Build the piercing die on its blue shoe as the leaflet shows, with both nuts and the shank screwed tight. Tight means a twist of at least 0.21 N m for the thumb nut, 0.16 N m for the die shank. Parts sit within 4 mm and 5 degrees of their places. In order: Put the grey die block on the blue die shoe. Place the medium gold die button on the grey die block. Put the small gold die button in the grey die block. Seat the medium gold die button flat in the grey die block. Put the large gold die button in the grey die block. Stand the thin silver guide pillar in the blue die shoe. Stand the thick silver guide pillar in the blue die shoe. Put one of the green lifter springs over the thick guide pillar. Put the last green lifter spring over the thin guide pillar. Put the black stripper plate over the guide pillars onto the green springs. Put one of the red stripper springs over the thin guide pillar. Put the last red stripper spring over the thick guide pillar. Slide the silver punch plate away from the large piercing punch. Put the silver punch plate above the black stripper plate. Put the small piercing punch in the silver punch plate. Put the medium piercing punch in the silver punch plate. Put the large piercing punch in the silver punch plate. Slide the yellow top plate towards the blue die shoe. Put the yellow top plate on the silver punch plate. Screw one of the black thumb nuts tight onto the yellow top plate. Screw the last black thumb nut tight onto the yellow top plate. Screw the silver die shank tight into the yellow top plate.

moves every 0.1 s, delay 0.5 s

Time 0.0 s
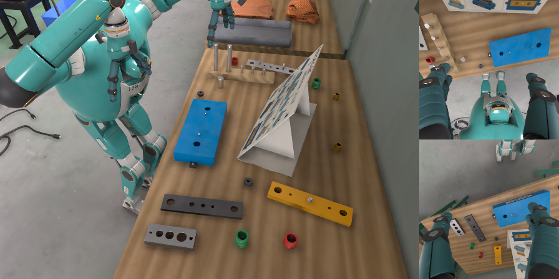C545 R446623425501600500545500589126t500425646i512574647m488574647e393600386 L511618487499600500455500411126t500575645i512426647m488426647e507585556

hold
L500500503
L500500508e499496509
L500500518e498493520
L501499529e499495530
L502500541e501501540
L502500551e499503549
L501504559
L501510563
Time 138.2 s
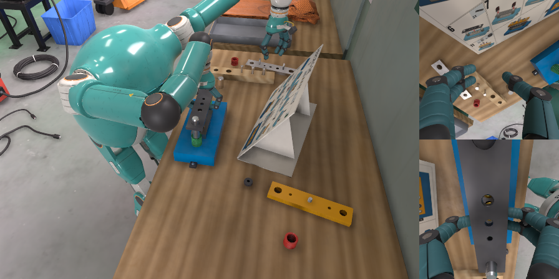C545 R495670450499600495402500518048t500467631i512532631m488532631e474618382 L562646504499600500417499444045t500531645i512470646m488469646e533608569

R499505501e500502499
hold
hold
hold
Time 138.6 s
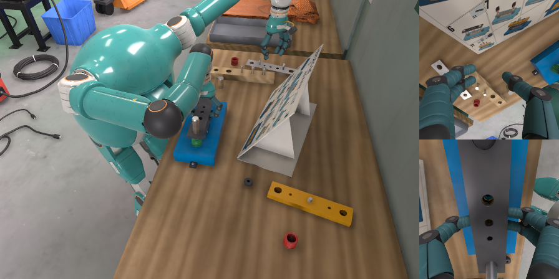C545 R495678450499600495402500519048t500467631i512532631m488532631e475622381 L562647504499600500417499444045t500531645i512470646m488469646e533608569

R500501500t500518495i500483496m500484497
Rt500504506i500495508m500495508
Rt500487516i500517517m500518517
Rt500467516i500536515m500537515
Rt500465509i500538507m500540507
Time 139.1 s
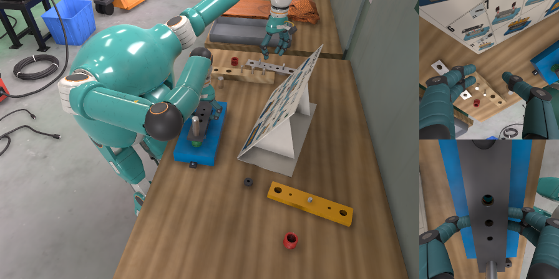C545 R495680450499600495402500519048t500467631i512532631m488532631e475623381 L562647504499600500417499444045t500531645i512470646m488469646e533608570

Rt500471501
Rt500485497i500512498m500510498
Rt500492498m500503499
hold
R500499500
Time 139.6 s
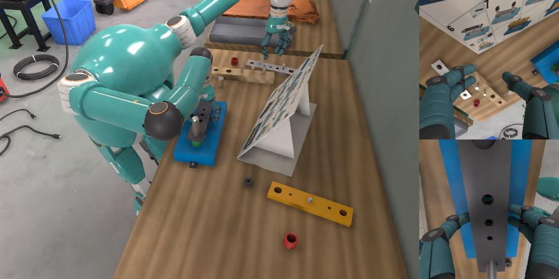C545 R495680450499600495402500519092t500447648i512555648m488556649e475623381 L562647504499600500417499444045t500531645i512470646m488469646e533608570

R500498500
R500496500
R500493500
R500487500
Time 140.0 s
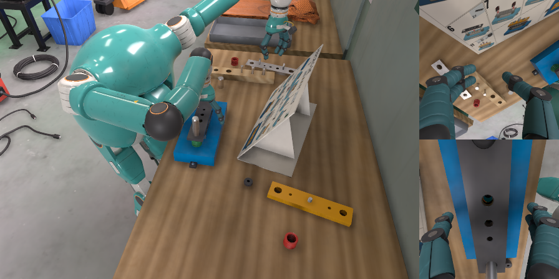C545 R495680450499600495402500519126t500426646i512574646m488573647e475623381 L562646504499600500417499444045t500531645i512470646m488469646e533608570

R501479500
R504476501501501499500
R509477502503501499500
R511483502503500500500
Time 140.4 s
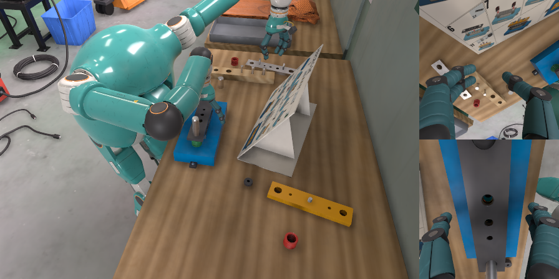C545 R495679450499600495402500519126t500425645i512574646m488574647e475622381 L562646504499600500417499444045t500531645i512470646m488469646e533608570

R511491503503500500500
R507497502
R503499501
hold
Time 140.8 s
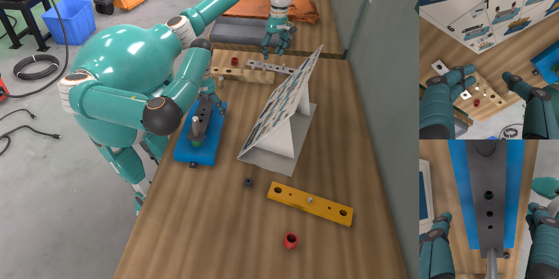C545 R496671450500600496402501519126t500425645i512574646m488574647e474619381 L562646504499600500417499444045t500531645i512470646m488469646e533608570

hold
hold
B500499503
B500496512
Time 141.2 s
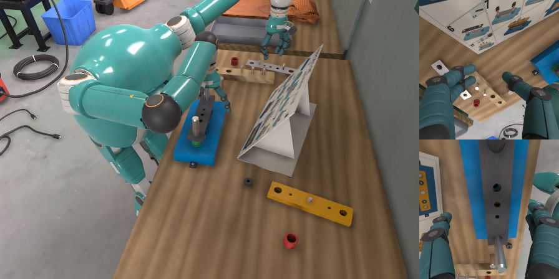C545 R500667451500600500402500519126t500425645i512574646m488574647e474617382 L562646504499600500417499444045t500531645i512470646m488469646e533608570

B501492525
B502488538
B503484549
B503480558
B503478566
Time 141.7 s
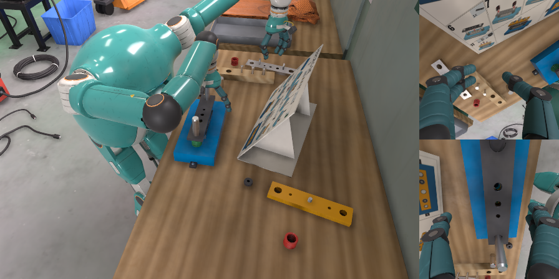C545 R500667452500600499402500518126t500425645i512574646m488574647e476617382 L561647506499600500418499443045t500531645i512470646m488469646e531608571

B504477572
B504476575
B504476575
B504476574
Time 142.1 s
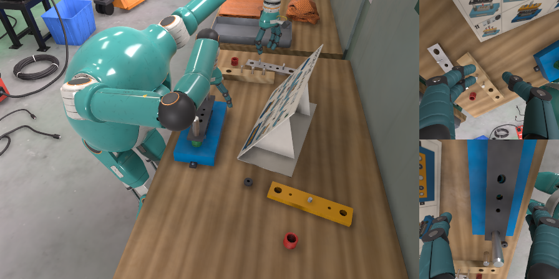C545 R501667457500600499400500504126t500425645i512574646m488574647e487617384 L554647518499600500427499432045t500531645i512470646m488469646e515608579

B504477570
R500500500501500500500 B504479564
B503482555
B502486545
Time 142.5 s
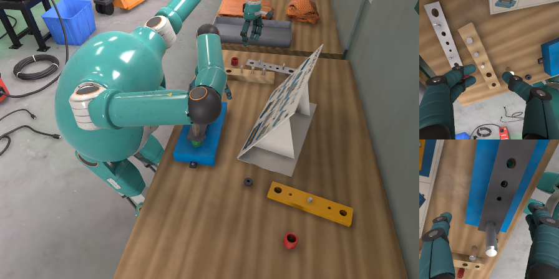C545 R501667465500600499402500482126t500425645i512574646m488574647e503617391 L539646537499600500444499417045t500531645i512470646m488469646e488608587

B501490534
B501493522
hold
hold
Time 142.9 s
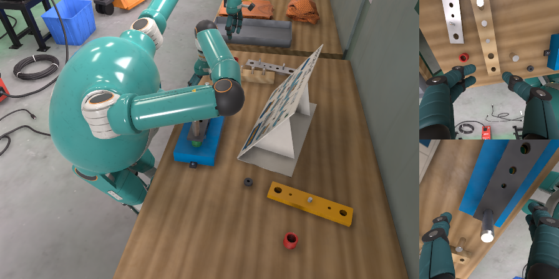C545 R500666471500600500406500465126t500425645i512574646m488574647e513617397 L524646548500600500459500409045t500531645i512470646m488469646e468608589

hold
hold
hold
hold
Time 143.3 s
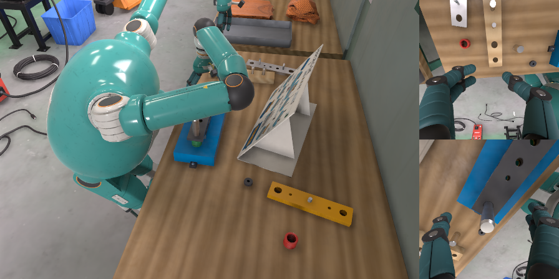C545 R499666474500600500410500456126t500425645i512574646m488574647e520618403 L516646553500600500468500405045t500531645i512470646m488469646e454608588

hold
hold
R500495500t500509500i500491500m500492500
R500488500t500512500i500488500m500488500
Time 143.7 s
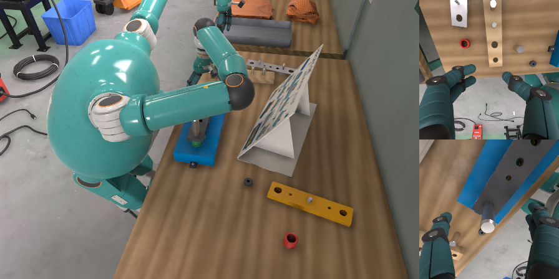C545 R499666474500600500410500456126t500425645i512574646m488574647e520618403 L516646553499600500468499405045t500531645i512470646m488469646e454608588

R500478499t500512500i500488500m500489500
R501469497t500509500i500489500m500490500
R503459489500502500500t500507500i500489500m500489500
R504454479500503500500t500506500i500489500m500489500e490467479 Le500500500
R506452468500504500500t500506500i500489500m500489500e486461466
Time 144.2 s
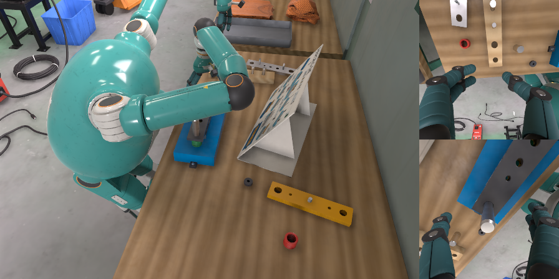C545 R499666474500600500410500456126t500426646i512572647m488572647e520617403 L516646553499600500468499405045t500531645i512470646m488469646e454608588

R508454458500506500500t500506500i500489500m500489500e481461456
R511462448499507500500t500507500i500489500m500489500e480472448
R514472441499508500500t500508500i500495500m500496500e479484443
R516484439499508500500t500509500i500495500m500496500e477493441
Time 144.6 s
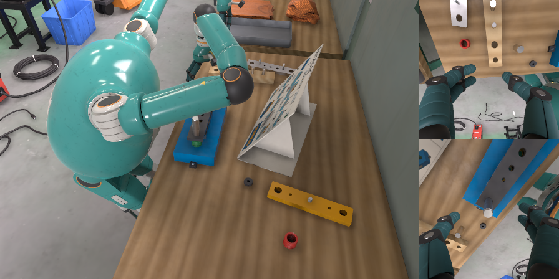C545 R499653472500600501409501457100t500440646i512557647m488558647e519611401 L516646553499600500468499405045t500531645i512470646m488469646e454608588

R517492440500508500500t500509500m500496500e476500444
R518497441500509500500t500498500i500499500m500499500e478509449
R520500440499509500500t500506499i500492499m500492499e477513453
R522501441499509500500t500503500i500499500m500499500e475513458
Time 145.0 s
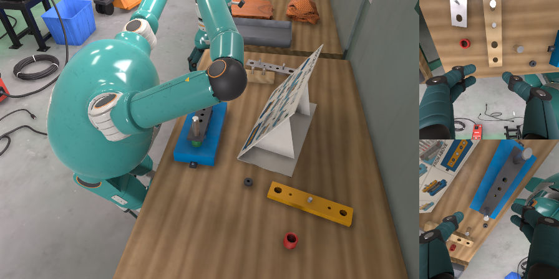C545 R503632451501600501406501466078t500448646i512543647m488543647e509594376 L516647553499600500468499405045t500531645i512470646m488469646e454608588

R522501442499509500500m500499500e475513464
R524503443499508500500t500505500i500498500m500497500e477514469
R525508444499508500500t500502500i500501500m500501500e477514472
R527518444499509500500i500501500e478515475
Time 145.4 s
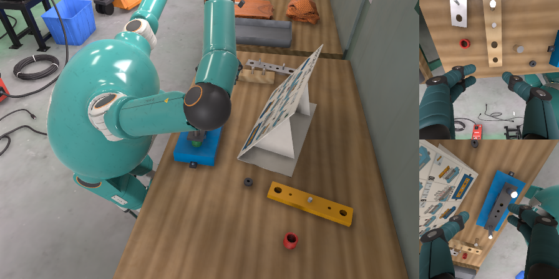C545 R511629425501600502402501479069t500455646i512540647m488540647e498597352 L516646553500600500468499405045t500531645i512470646m488469646e454608588

R528529444499509500500e478516477
R529539445499508500500t500499500e480517480
R531545446499508499500e483515484
R533549447499509499500
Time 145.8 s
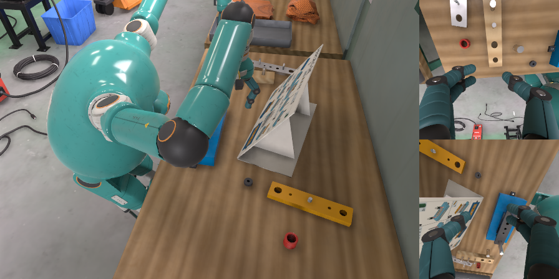C545 R520629403501600501401501490062t500459646i512538647m488538647e490602341 L516646553500600500468499405045t500531645i512470646m488469646e454608588

R533550448500509499500
R534551451500508499500
R533549454499507499500
R529544462499506499500
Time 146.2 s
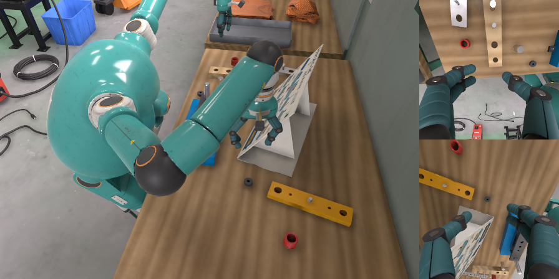C545 R532641379500600501400500503061t500461646i512538647m488538647e481609331 L516646553500600500468499405045t500531645i512470646m488469646e454608588

R524537471500505499500
R517526481500504499500
R510515490
R505507496499501499500
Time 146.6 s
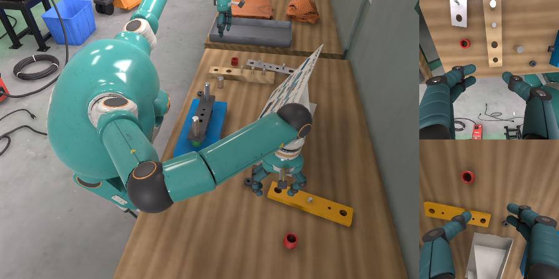C545 R548665353500600501402500517062t500460646i512538647m488539647e479617327 L516646553500600500468499405045t500531645i512470646m488469646e454608588

hold
hold
hold
R500505501t500504500i500496500m500496500
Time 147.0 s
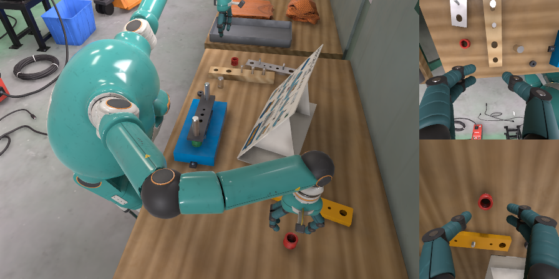C545 R557679342501600501403500524062t500460646i512538647m488539647e483622328 L516646553499600500468500405045t500531645i512470646m488469646e454608588

R500511501501500500500t500505500i500495500m500495500
R501518500t500505500i500495500m500495500
R501522500t500505500i500495500m500495500
R500521500t500505500i500495500m500495500
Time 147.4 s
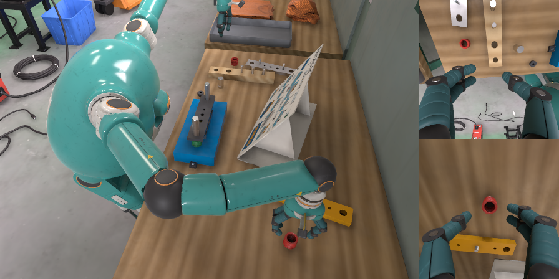C545 R558680341501600500403501525062t500460646i512538647m488539647e484622329 L516646553500600500468499405045t500531645i512470646m488469646e454608588

R500515500t500505500i500495500m500495500
R500507500t500506500i500495500m500495500
Rt500506500i500495500m500495500
Rt500506500i500495500m500494500
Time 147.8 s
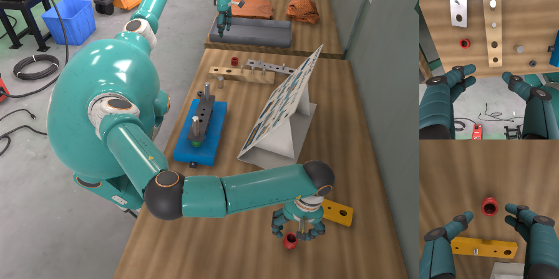C545 R558686341501600501403501525053t500465646i512534647m488534647e484624328 L516646553499600500468499405045t500531645i512470646m488469646e454608588

Rt500506500i500495500m500494500
Rt500506500i500495500m500495500
Rt500506500i500495500m500494500
Rt500501500i500498500m500499500
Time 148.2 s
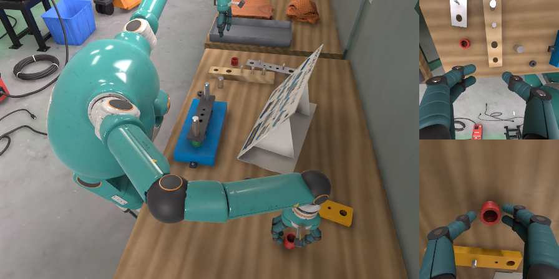C545 R558691341501600501403501525043t500470646i512529647m488530647e484626328 L516646553499600500468499405045t500531645i512470646m488469646e454608588

Rt500506498i500496499m500496499
R500501500t500511496i500492497m500492497
Rt500515494i500489496m500489496
hold
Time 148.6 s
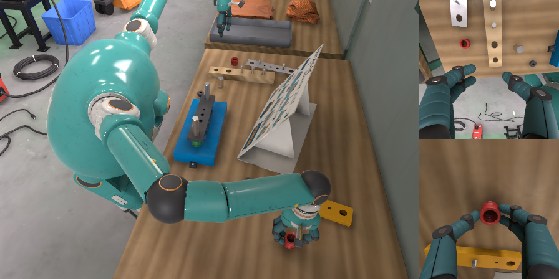C545 R558691341501600501403501525031t500476646i512524647m488524647e484626328 L516646553499600500468499405045t500531645i512470646m488469646e454608588

Rt500514495m500489497
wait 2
R500496501
R499490502
R497481507
R494473513
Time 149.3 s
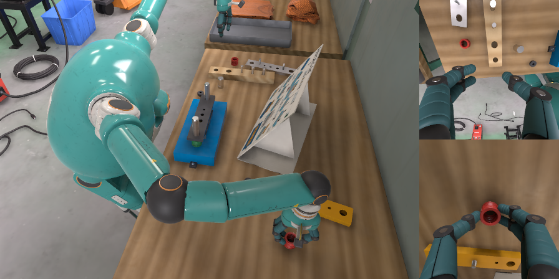C545 R558691341501600501403501525027t500478645i512522646m488522647e484626328 L516646553499600500468499405045t500531645i512470646m488469646e454608588

R491463522e495484501
R487458531
R483455541
R480455547
R478455552
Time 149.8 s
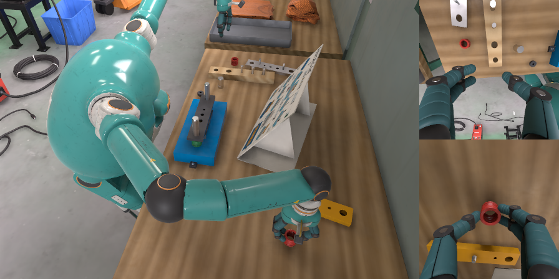C545 R557687343501600501403501525027t500478645i512523646m488522647e484624328 L516646553499600500468500405045t500531645i512470646m488469646e454608588

R477455556
R476455557e515484515
R476457557e518482519
R476462558e520483522
